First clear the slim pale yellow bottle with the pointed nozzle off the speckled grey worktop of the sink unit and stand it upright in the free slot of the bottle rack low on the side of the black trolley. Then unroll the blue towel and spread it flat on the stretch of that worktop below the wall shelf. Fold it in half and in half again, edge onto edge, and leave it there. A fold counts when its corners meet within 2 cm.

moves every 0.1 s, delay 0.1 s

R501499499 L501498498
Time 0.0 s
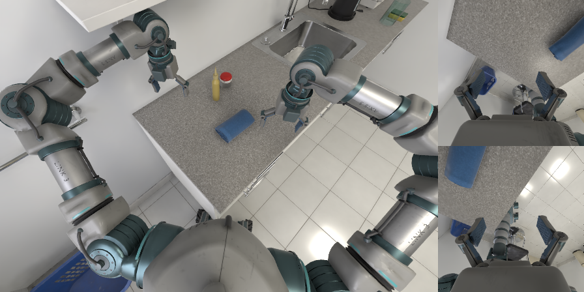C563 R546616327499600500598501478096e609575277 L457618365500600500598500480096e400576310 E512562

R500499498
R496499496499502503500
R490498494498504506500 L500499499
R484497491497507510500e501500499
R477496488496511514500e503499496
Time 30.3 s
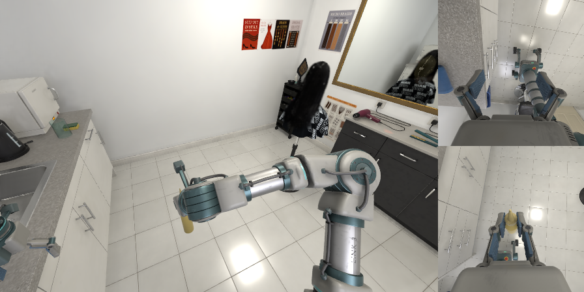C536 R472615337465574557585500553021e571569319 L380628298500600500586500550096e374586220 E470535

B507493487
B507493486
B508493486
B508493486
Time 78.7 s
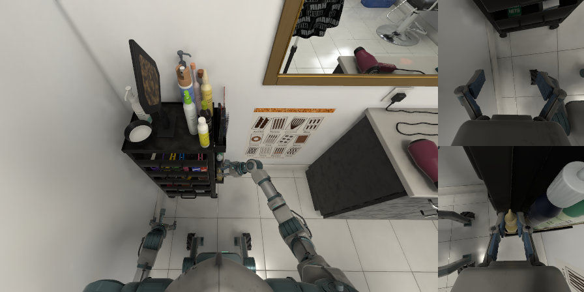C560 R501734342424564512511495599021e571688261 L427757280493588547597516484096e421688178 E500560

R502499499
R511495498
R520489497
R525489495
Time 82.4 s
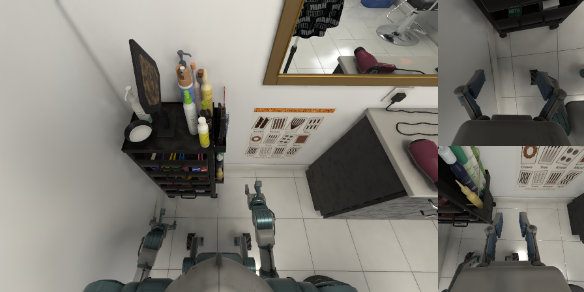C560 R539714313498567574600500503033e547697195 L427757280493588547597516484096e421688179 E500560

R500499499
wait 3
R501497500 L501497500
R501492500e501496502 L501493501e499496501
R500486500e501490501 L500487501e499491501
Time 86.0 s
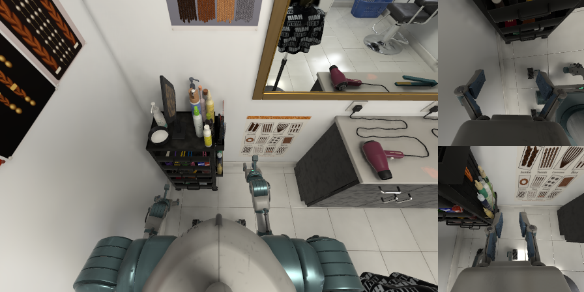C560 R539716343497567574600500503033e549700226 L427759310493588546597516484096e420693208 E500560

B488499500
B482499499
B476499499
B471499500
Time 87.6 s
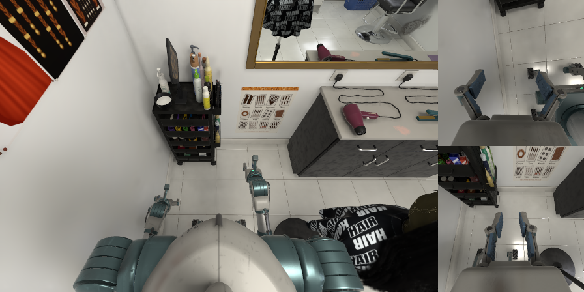C560 R539716343497567574600500503033e549700225 L427759310493588546597516484096e420693208 E500560

B427496499
B426496499
B426497500
B425497500
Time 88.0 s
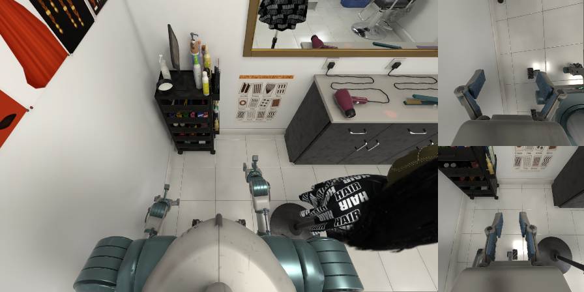C560 R539716343497567574600500503033e550700222 L427759310493588546597516484096e420693205 E500560

B427497499
B429497499
B429497499
B432497499
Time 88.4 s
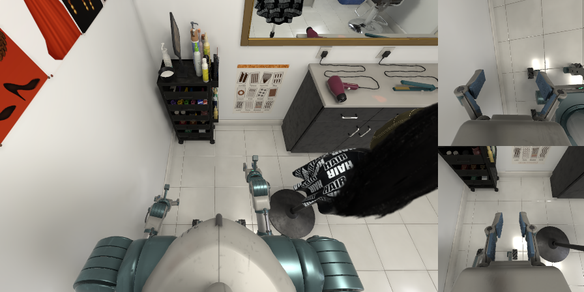C560 R539716343497567574600500503033e549700222 L427759310493588546597516484096e420693205 E500560

B435497499
B438497499
B441497499
B444497500
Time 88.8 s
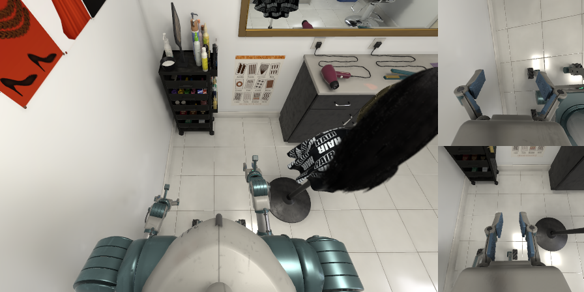C560 R539716343497567574600500503033e549700226 L427759311493588546597516484096e420693209 E500560

B449498500
B453498499
B457498499
B463498500
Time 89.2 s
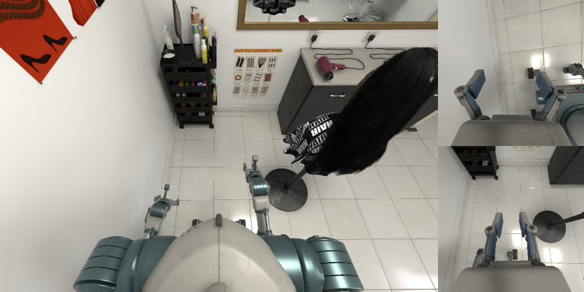C560 R539716343497567574600500503033e549700226 L427759311493588546597516484096e419693209 E500560

B468499500
B473499500
B479499500
B484499500
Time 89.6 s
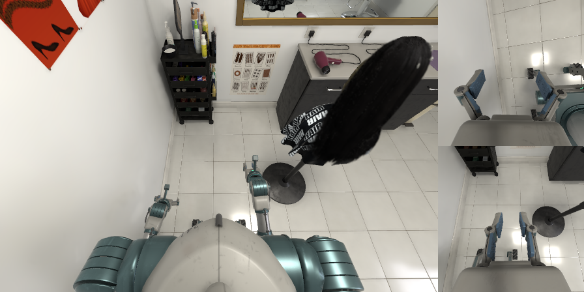C560 R539716343497567574600500503033e549700226 L427759311493588546597516484096e419693209 E500560

B490500500
hold
B501498497
B504494492
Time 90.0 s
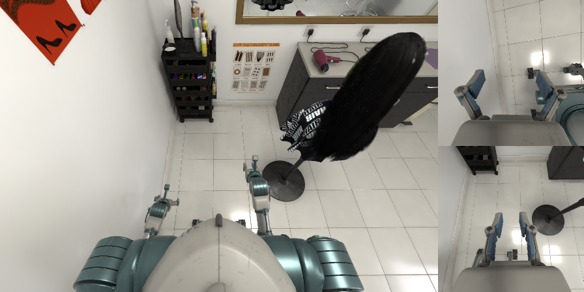C560 R539716343497567574600500503033e549700226 L427759311493588547597516484096e419693209 E500560

B506489487
B509484481
B511479475
B514474469
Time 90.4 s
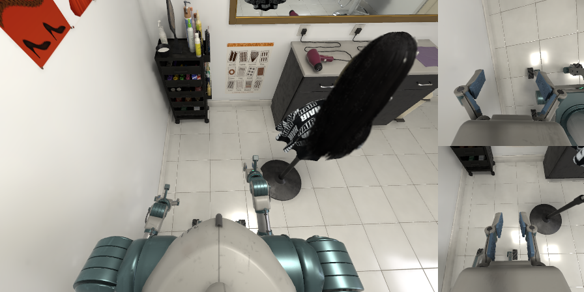C560 R541716343498567574600500503033e552700226 L429759311493588546597516484096e422693209 E500560

B516470464
B518466458
B520462454
R501499499 B522459450
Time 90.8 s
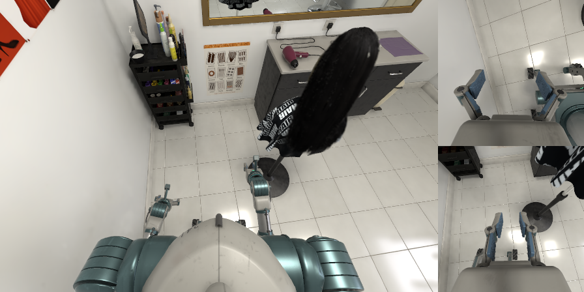C560 R541716343498567574600500503033e552700226 L429759310493588546597516484096e422693208 E500560

B524454445
B525451441
B526448437
B527445433
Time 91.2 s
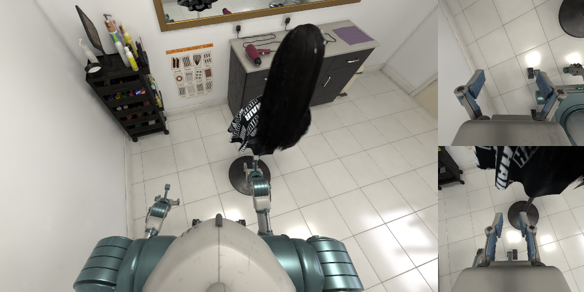C560 R541716343498567574600500503033e552700225 L429759310493588546597516484096e422693208 E500560

B529442430
B530439427
B531437425
B531436424
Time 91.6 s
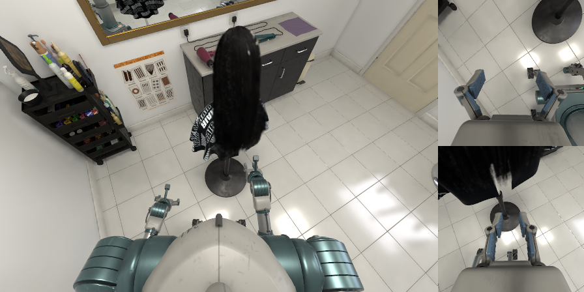C560 R541716343497567574600500503033e555700226 L429759310493588546597516484096e425693212 E500560

B532435422
B532434420
B533433419
B533433420
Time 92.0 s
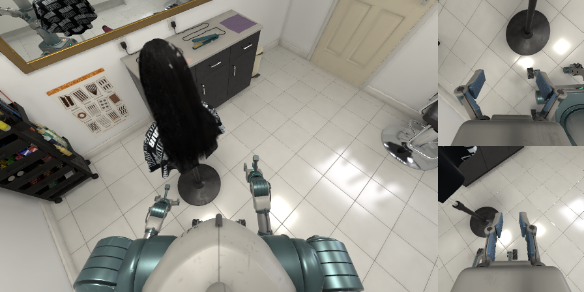C560 R540716343497567574600500503033e555700226 L429759310493588546597516484096e424693213 E500560

B533433420
B532433420
B532434420
B531435423
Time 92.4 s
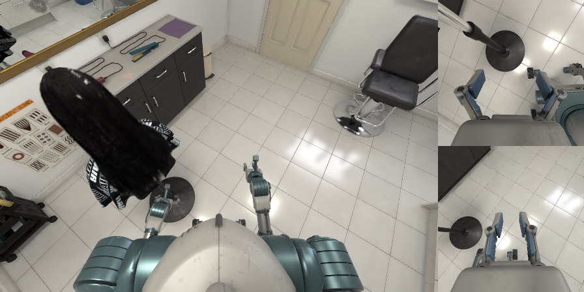C560 R540716342497567574600500503033e551700225 L428759310493588546597516484096e421693208 E500560

B531437424
B530440427
B529442430
B528444433
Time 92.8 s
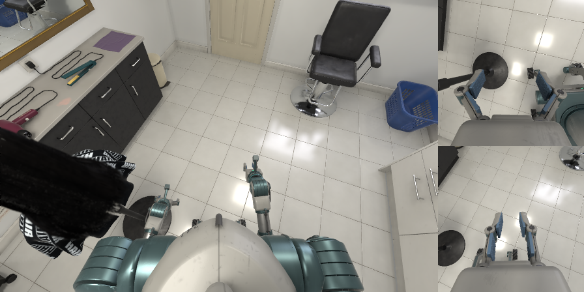C560 R539716342497567574600501503033e550700225 L427759310493588546597516484096e420693208 E500560

B526447437
B525451440
B523454444
B522457448
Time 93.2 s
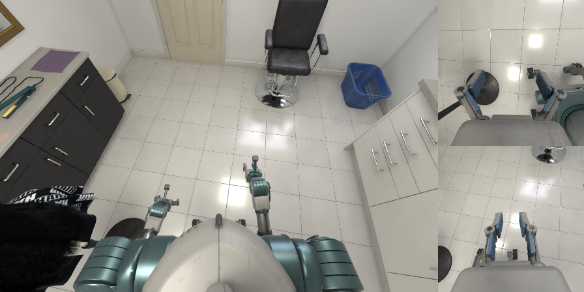C560 R539716342497567574600501503033e551700225 L427759310493588546597516484096e421693211 E500560

B520461453
B518466459
B516471464
B514475469
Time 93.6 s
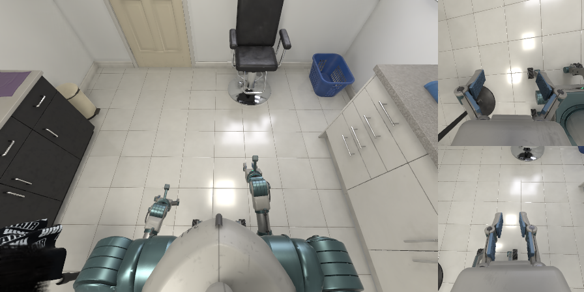C560 R538716342497567574600501503033e550700225 L426759310492588546597517484096e420693210 E500560

B511480474
B509483480
B507488486
B504493492
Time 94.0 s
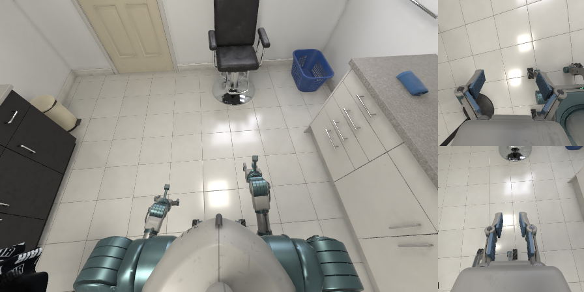C560 R538716343497567574600501503033e548700225 L426759310492588546597517484096e418693208 E500560

B502498496
B503502496
B507505492
B512507487
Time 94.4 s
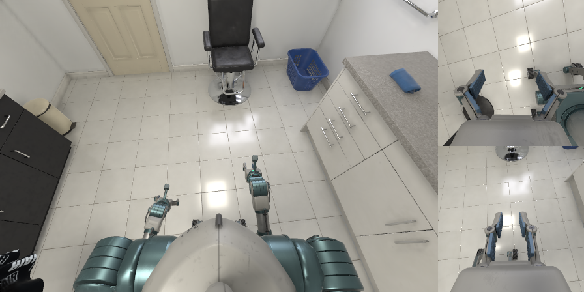C560 R538716343497567574600501503033e548700226 L426759310492588546597517484096e418693209 E500560

B517509482
B522512477
B527514472
B531516468
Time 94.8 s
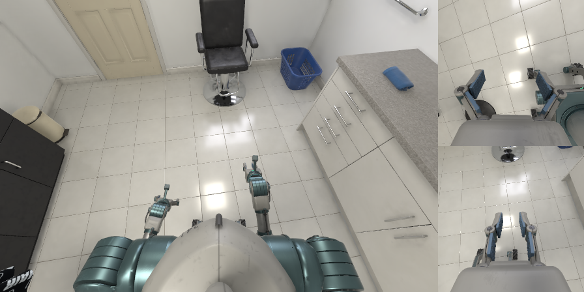C560 R538716343497567574600501503033e549700226 L427759311493588546597517484096e419693209 E500560

B535518463
B539520458
B543522454
B547524451
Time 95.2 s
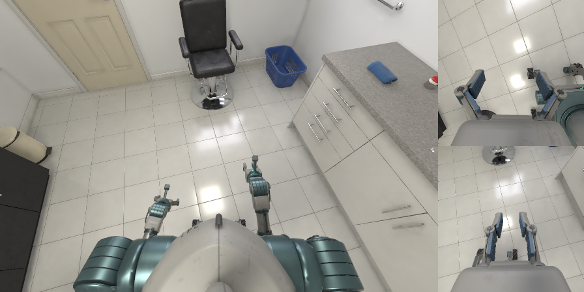C560 R539716343497567574600501503033e549700226 L427759311493588546597516484096e419693209 E500560

B550526448
B554527444
B556528441
B559529438
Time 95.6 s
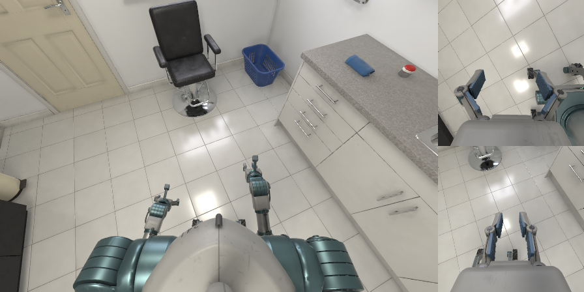C560 R539716343497567574600501503033e547700228 L427759311493588546597516484096e417693213 E500560

B561530436
B563531434
B565531433
B567532431
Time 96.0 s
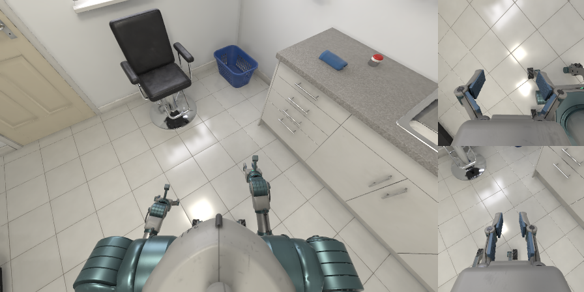C560 R539716343497567574600500503033e550700226 L428759310493588546597516484096e420693209 E500560

B566532431
B568533429
B567532430
B568533430
